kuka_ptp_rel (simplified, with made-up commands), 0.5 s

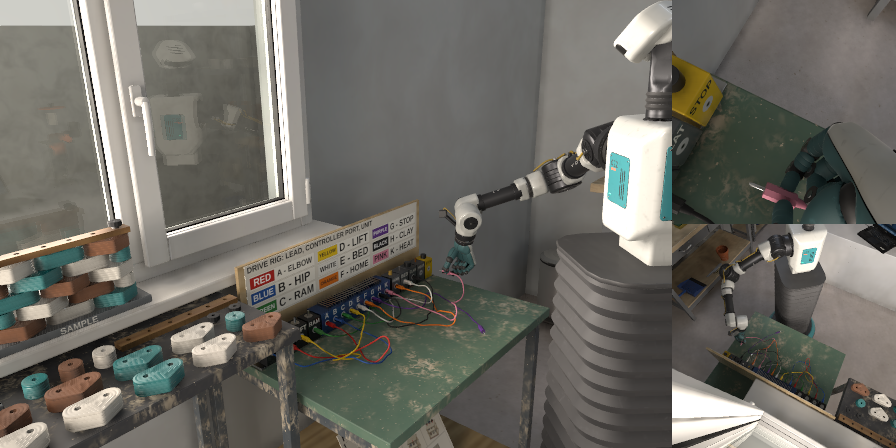R joints -14 65 85 -128 66 -38, 344 -515 56, 55 19 -82, -58 -62 -53, 0, tips 17 35 105, 19 56 107, 7 45 62, -10 43 56, -22 41 51. Torso joints 346. Base. Camera 670 1159 783, 2 -95 -30, -100 -1 -4

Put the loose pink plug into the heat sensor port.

PTP_REL {A1 3.86, A2 -2.23, A3 -3.42, A4 -1.16, A5 1.62, A6 -2.58}
GRIP(0.0)
